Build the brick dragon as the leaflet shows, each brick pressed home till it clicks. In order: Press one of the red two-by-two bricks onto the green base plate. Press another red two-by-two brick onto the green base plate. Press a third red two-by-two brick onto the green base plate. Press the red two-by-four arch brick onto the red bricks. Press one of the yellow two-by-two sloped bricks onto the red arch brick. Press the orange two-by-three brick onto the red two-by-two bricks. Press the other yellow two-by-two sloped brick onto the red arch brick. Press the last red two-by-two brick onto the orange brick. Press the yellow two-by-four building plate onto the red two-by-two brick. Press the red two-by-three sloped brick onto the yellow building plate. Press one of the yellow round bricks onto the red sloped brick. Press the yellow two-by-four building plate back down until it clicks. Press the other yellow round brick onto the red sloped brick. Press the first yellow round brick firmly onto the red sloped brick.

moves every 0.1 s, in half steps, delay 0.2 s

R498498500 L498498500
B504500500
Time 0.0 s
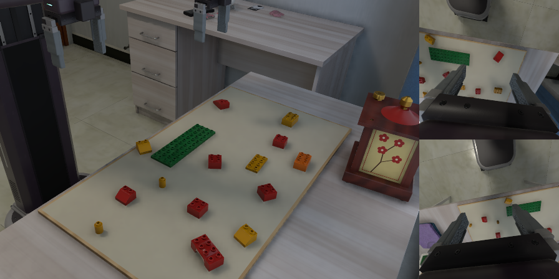C534 R436581438500600500559500581094e413458446 L506586499500600500559500581094e477467513

B514500500
B527500500
B538500500
B547500500
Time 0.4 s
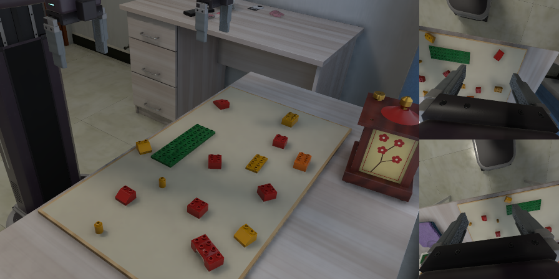C534 R440580435500600500559500581094e418458443 L509586496500600500559500581094e482467509

R504502496 B553500500
B554500500
B551500500
B545500500
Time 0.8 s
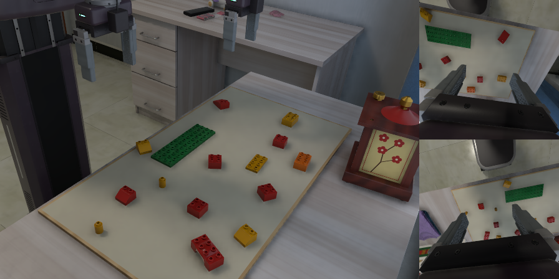C534 R462581419500600500559500581094e436458430 L531587480500600500559500581094e500467496

B536500500
B525500500
B512500500
hold
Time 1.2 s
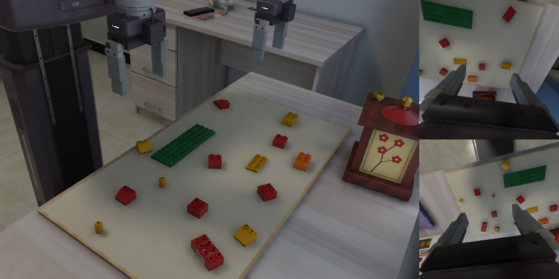C534 R473581411500600500559500581094e449458420 L543587472500600500559500581094e513467487

hold
hold
hold
hold
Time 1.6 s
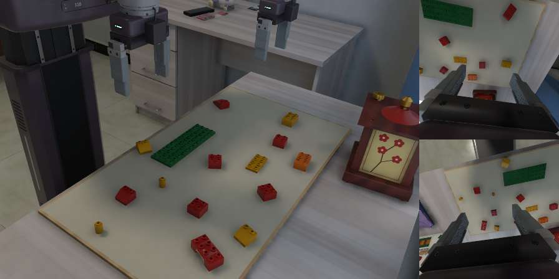C534 R472580412500600500559500581094e450458420 L542586473500600500559500581094e513467486

hold
hold
hold
R496500502 L496500502
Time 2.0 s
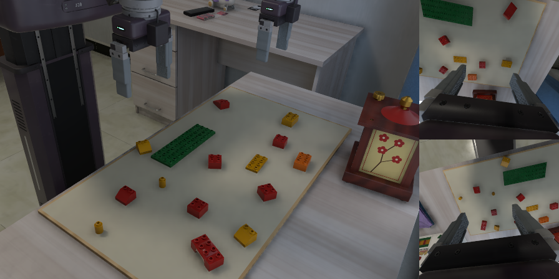C534 R473581411500600500559500581094e450458420 L542586472500600500559500581094e513467486

R500512500e502514498 L498512500e502514498
R500528498e502530498 L500528498e500530500
R498542500e502542498 L500542500e502542498
R498550500e506548498 L498548500e506548498
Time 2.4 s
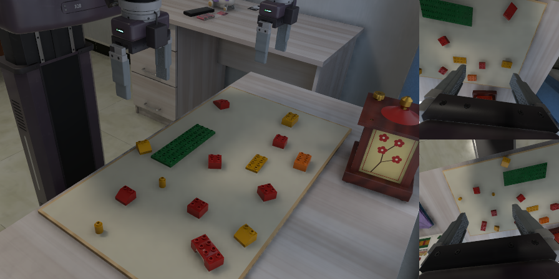C534 R473584411500600500559500581094e450461419 L542590472500600500559500581094e514471486

R498546502e504546498 L496544502e502546498
R498542502e502542500 L498540502e500544500
R496538500e498540500 L498538500e500542500
R496536500e496538500 L498536500e498540500
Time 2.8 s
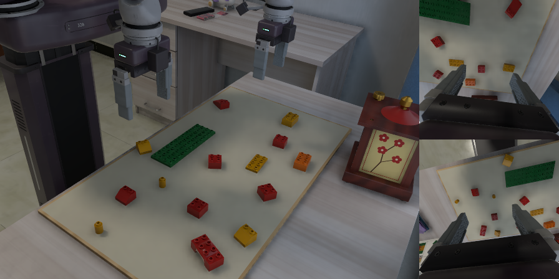C534 R473596411500600500559500581094e451472419 L542602472500600500559500581094e514481486

R498526500e492532504 L498526500e494532502
R498512500 L498510500
hold
hold
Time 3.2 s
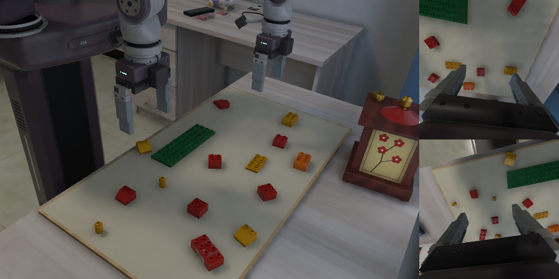C534 R473601411500600500559500581094e450478420 L542606472500600500559500581094e513487486

hold
hold
R506504504500496500500
R514510511500492500492
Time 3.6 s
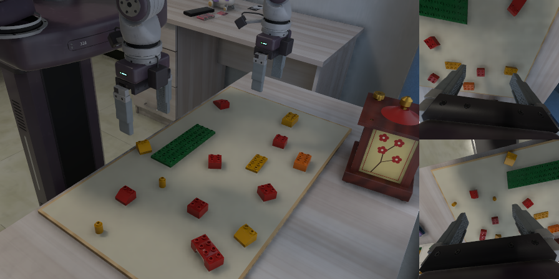C534 R473601411500600500559500581094e450478419 L542606472500600500559500581094e514487486

R521516515500490500500
R529518517500486500486
R539522524500482498500
R545528528500478498492
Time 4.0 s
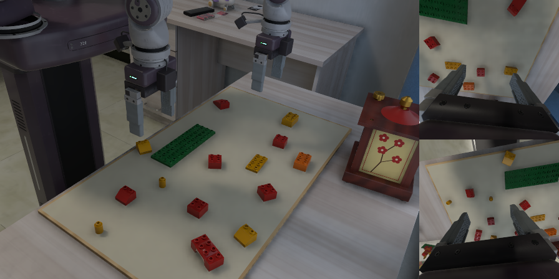C534 R479605415499600500550500586079e455481421 L542606472500600500559500581094e514487486

R549532532500476500500
R553534532500476500492
R553534532502474498500
R549532532502474498491
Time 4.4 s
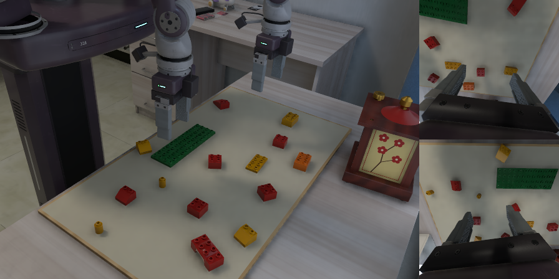C534 R489611421499600499536501593063e464489425 L542606472500600500559500581094e514487486

R549532532500474498500
R549534530500474498500
R547540528500476498500
R543544528502478498500
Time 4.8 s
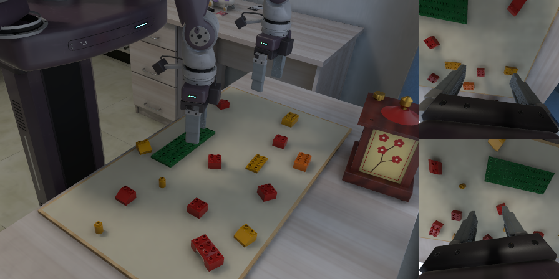C534 R501619428499600500517501599054e472499430 L542606472500600500559500581094e514487486

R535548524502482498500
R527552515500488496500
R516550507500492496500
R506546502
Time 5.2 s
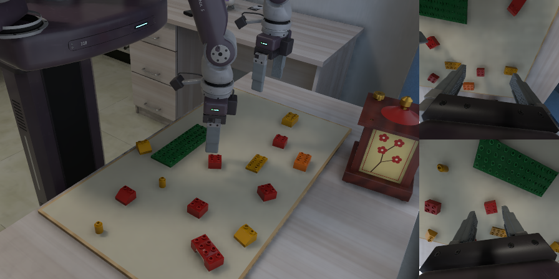C534 R509632433499600500503500600054e478511433 L542606472500600500559500581094e513487486

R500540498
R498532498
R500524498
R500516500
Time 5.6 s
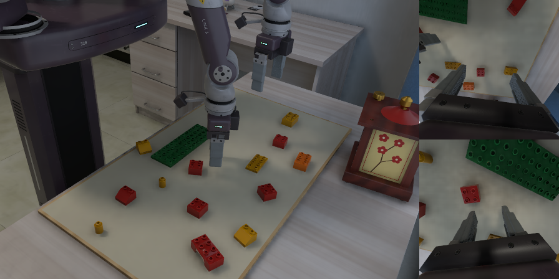C534 R510640433500600500502500600054e480519433 L542606472500600500559500581094e514487486

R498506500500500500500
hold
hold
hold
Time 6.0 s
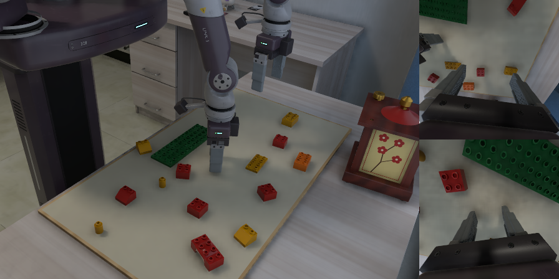C534 R510642433500600500502500600054e481521433 L542606472500600500559500581094e514487486

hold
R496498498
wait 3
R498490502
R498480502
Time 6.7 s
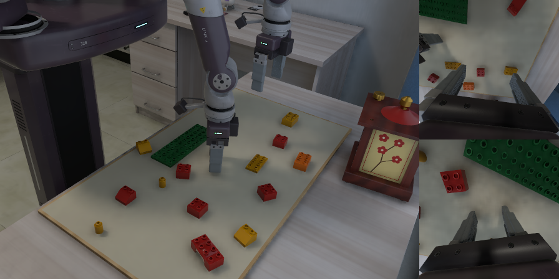C534 R510642432500600500502500600054e481521433 L542606472500600500559500581094e514487486

R498470500
R494464496
R479468487500502500500
R463476478500506500500
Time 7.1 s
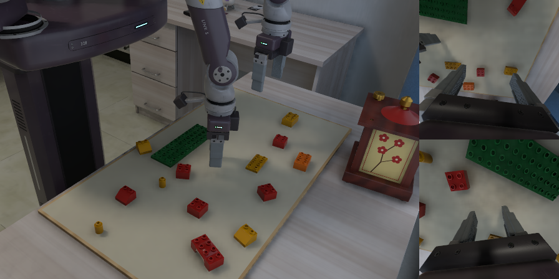C534 R509635432500600500502500600054e479516433 L542606472500600500559500581094e514487486

R451488474500506500500
R449496474500506500500
R453502478
R459504478500504500500
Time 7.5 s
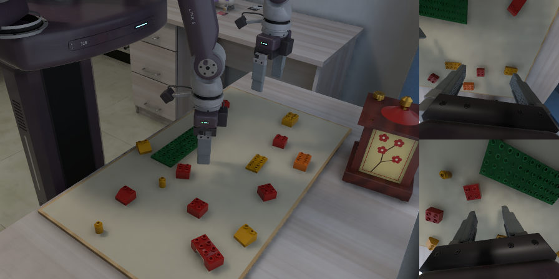C534 R500633427500600500506500600054e476510429 L542606472500600500559500581094e514487486

R467502480500504500500
R473502485
R480500491500502500500
R486498493
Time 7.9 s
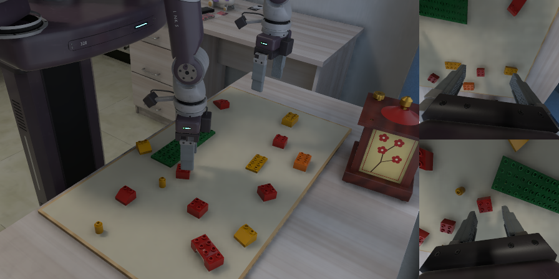C534 R493634423500600500508500600054e475509425 L542606472500600500559500581094e514487486

hold
hold
R498500500
hold
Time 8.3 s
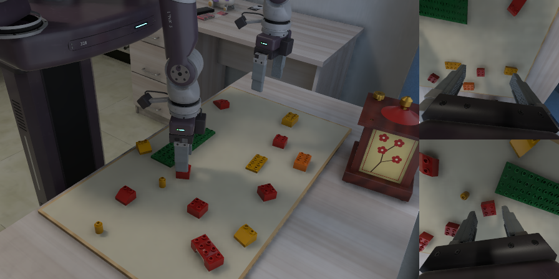C534 R492634422501600500509500600054e474509425 L542606472500600500559500581094e514487486

hold
R498504502
R498510502
R498516500
R498522500
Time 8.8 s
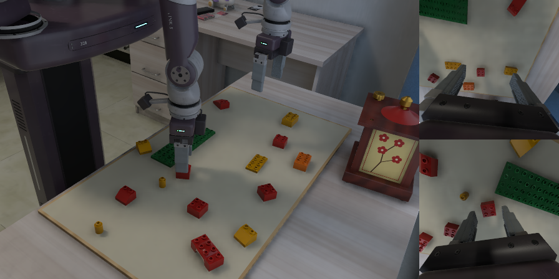C534 R491636422500600500509500600054e475510425 L542606472500600500559500581094e514487486

R496522500
R496518500
R496514500
R498508500
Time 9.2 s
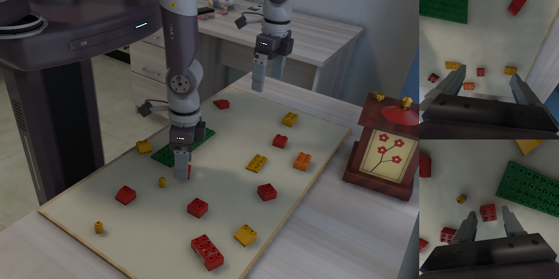C534 R491641422500600500509500600054e476515424 L542606472500600500559500581094e514487486

R498504500
hold
hold
hold
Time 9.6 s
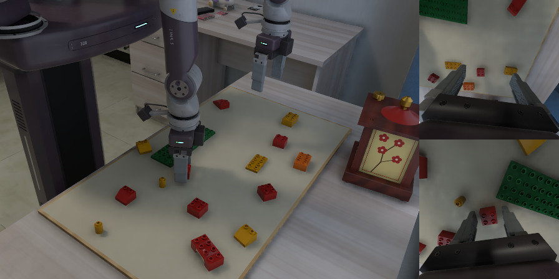C534 R491642422500600500509500600054e477516424 L542606472500600500559500581094e514487486

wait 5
R498498500
hold
hold
hold
hold
R500498498500502500493
R502498496500502500460
R502500498500500500460
R498500500500500500490
R498500500500500500490
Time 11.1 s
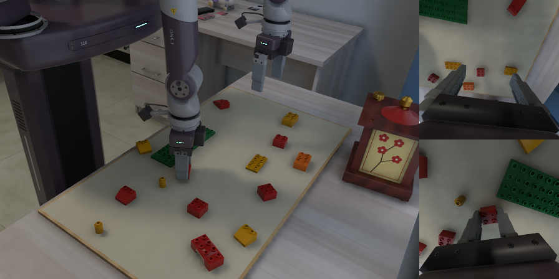C534 R492642422500600500510500600031e477516424 L542606472500600500559500581094e514487486

R498500500500500500490
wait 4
R498490500
R498478498
R500466498
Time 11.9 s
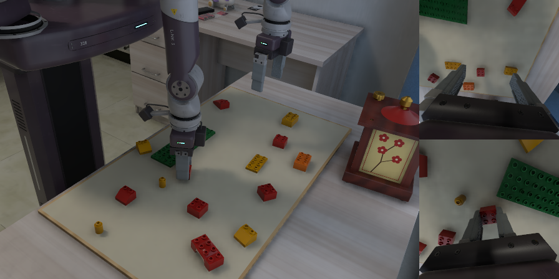C534 R492642422500600500510500600031e476516424 L542606472500600500559500581094e514487486

R504458502500496500500
R503460518500488500500
R505468532500478500500
R504480542500472500500
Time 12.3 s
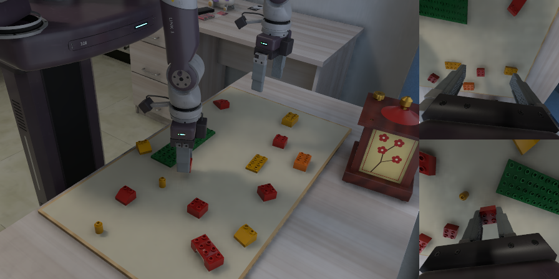C534 R492634422501600500507500600031e474508426 L542606472500600500559500581094e514487486

R506492546500468500500
R506498546500468500500
R506498546500468500500
R504496546500468500500
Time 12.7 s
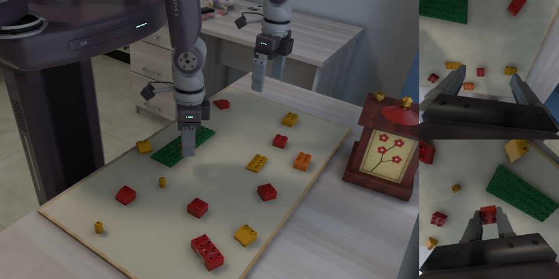C534 R494631433500600500482500598031e474506434 L542606472500600500559500581094e514487486

R504496548502468500500
R506498548502468500500
R506500546500468500500
R508498544500468500500
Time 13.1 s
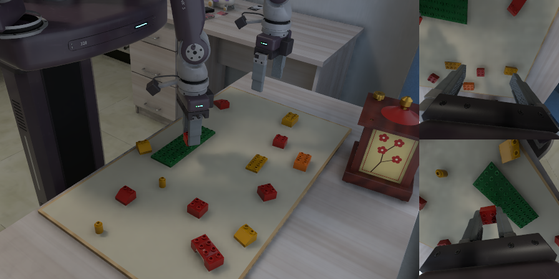C534 R496630442500600500461500592031e474507442 L542606472500600500559500581094e514487486

R508498544502468500500
R506498546502468500500
R504496546500468498500
R504496544500470498500
